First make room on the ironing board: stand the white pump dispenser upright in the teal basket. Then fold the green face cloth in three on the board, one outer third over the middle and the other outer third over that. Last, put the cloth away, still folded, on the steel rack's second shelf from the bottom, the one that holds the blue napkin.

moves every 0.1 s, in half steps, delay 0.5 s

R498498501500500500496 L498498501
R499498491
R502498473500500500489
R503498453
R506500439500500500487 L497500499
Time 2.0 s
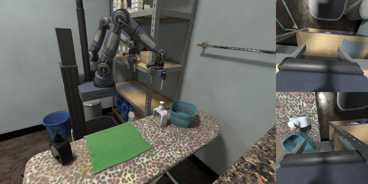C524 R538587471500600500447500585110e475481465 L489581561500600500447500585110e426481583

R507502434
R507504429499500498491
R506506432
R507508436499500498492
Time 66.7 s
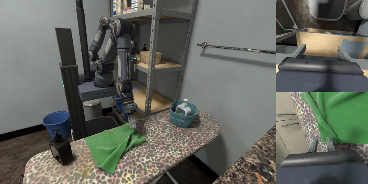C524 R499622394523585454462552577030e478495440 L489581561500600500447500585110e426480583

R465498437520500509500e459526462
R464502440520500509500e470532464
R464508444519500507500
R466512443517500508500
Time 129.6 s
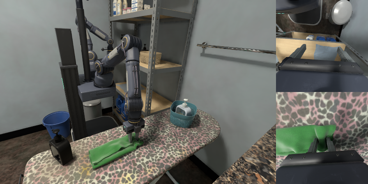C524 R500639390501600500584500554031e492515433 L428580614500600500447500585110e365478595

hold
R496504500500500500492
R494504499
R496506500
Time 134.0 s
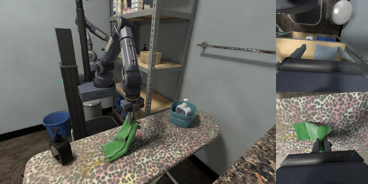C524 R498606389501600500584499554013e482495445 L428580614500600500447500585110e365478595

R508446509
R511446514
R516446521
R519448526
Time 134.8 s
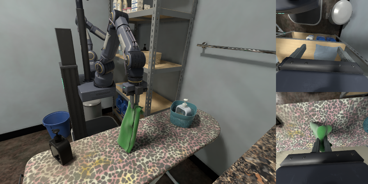C524 R501583392501600500584499554013e472484454 L428580614500600500447500585110e365478595

R515478545
R515482550500498500500
R513484551
R511486550
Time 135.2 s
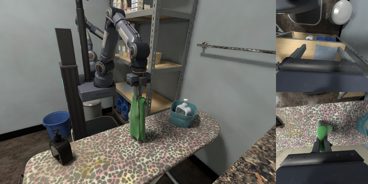C524 R505575399501600500584499554013e467481458 L428580614500600500447500585110e365478595

R508492542
R506496532
R502500518
hold
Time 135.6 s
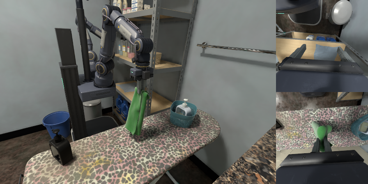C524 R508572407501600500584500555013e462479460 L428580614500600500447500585110e365478595

hold
hold
hold
hold
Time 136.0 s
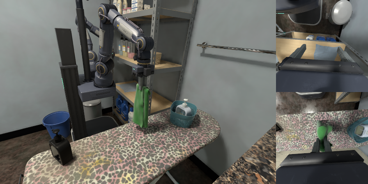C524 R509570415501600500584500555013e457477462 L428580614500600500447500585110e365478595

hold
hold
hold
hold
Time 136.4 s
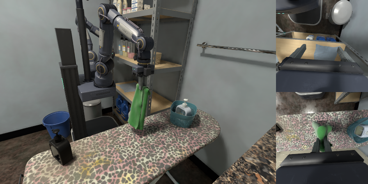C524 R509570416501600500584499555013e457477462 L428580614500600500447500585110e365478595

hold
hold
hold
hold
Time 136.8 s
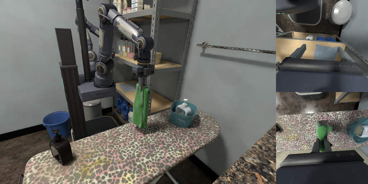C524 R509570415501600500584499555013e457477462 L428580614500600500447500585110e365478595

hold
hold
hold
hold
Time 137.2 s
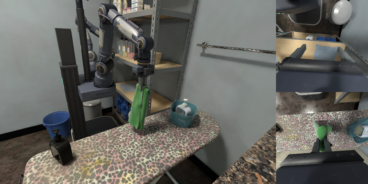C524 R509570415501600500584499555013e457477462 L428580614500600500447500585110e365478595

hold
hold
hold
hold
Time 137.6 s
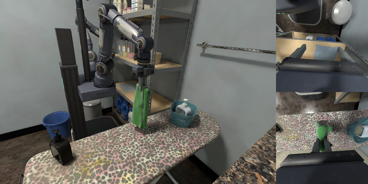C524 R509570415501600500584499555013e457477462 L428580614500600500447500585110e365478595

hold
hold
hold
hold
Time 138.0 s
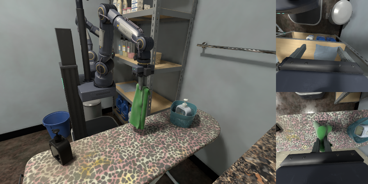C524 R509570415501600500584499555013e457477462 L428580614500600500447500585110e365478595

hold
hold
hold
hold
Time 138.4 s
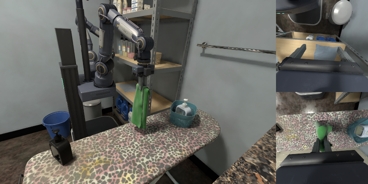C524 R509570415501600500584499555013e457477462 L428580614500600500447500585110e365478595

hold
hold
hold
hold
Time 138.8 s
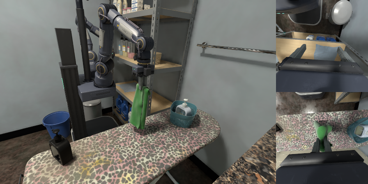C524 R509570415501600500584499555013e457477462 L428580614500600500447500585110e365478595

hold
hold
hold
hold
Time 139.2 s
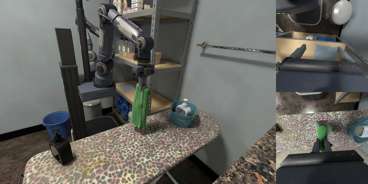C524 R509570415501600500584499555013e457477462 L428580614500600500447500585110e365478595

hold
hold
hold
hold
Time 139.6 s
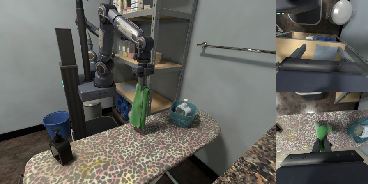C524 R509570415501600500584499555013e457477462 L428580614500600500447500585110e365478595

hold
R500500512500498500500
R501500523
R502500537
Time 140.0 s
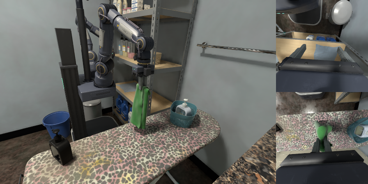C524 R509570415501600500584499555013e457477462 L428580614500600500447500585110e365478595

R503500546500498500500
R502500556
R499502558
R498504560500498500500
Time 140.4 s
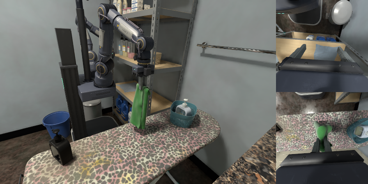C524 R509571417501600500583499556013e457477462 L428580614500600500447500585110e365478595

R498504560
R499504562502496499500
R500504559
R499506558502498499500
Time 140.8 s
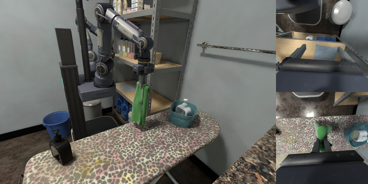C524 R510571427501600500583500556013e452476463 L428580614500600500447500585110e365478595

R495508560502498499500
R494512558502496499500
R494516558502496499500
R495520555502496499500
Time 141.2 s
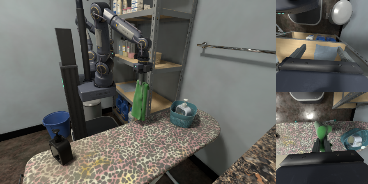C524 R510572441501600500581499558013e445475464 L428580614500600500447500585110e365478595

R494522554
R491524553502496499500
R489526554502496496500
R489524554
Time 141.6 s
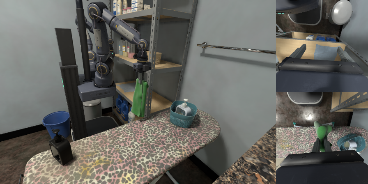C524 R509575453501600501580498560013e443475464 L428580614500600500447500585110e365478595

R489522554502496499500
R489526554502496499500
R488530552503494498500
R487534551
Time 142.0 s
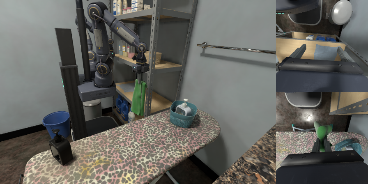C524 R508579463502600502579497561013e443475463 L428580614500600500447500585110e365478595

R486536549502494496500
R487540546502494496500
R485542547503494498500
R485538547503494498500
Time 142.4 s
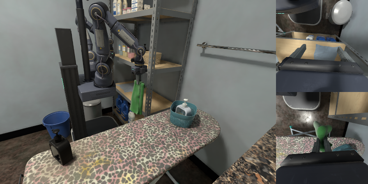C524 R506585474503600502578496563013e445475462 L428580614500600500447500585110e365478595

R482534550
R479528549502494496500
R476522548
R476514548503494498500
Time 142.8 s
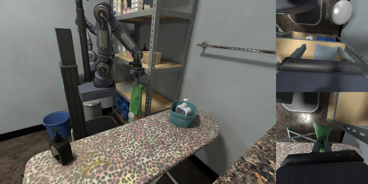C524 R503593484505600504575494566013e451476462 L428580614500600500447500585110e365478595

R478506547503494498500
R479500549503494498500
R477498550502494499500
R476498548502494499500
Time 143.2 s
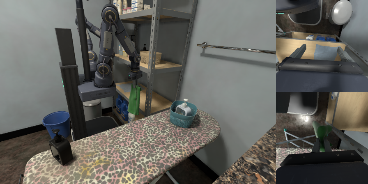C524 R499600494506600505572492569013e460477462 L428580614500600500447500585110e365478595

R475500549502494499500
R475500549503494498500
R474500552503494498500
R474500552503494498500
